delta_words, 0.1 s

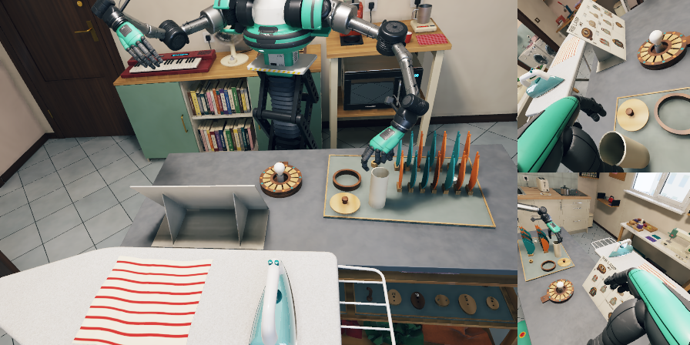R -421 425 1204, 38 90 18, 45 -1 -89, 96, tips 15 -12 123, 21 106 124, 4 106 125, -13 107 122, -28 104 102. L 307 788 946, 1 100 1, 94 -1 34, 80, tips 15 1 124, 23 -94 125, 6 -94 125, -10 -41 66, -21 -39 60. Base. Camera 1764, -8 63 77, 99 13 0

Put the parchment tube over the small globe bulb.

R left 1t500500500i500500500m500500500r500500500 L right 4 near 2 ccw 2 open 1t500500500i500500500m500500500r500500499l500500500 B500500500
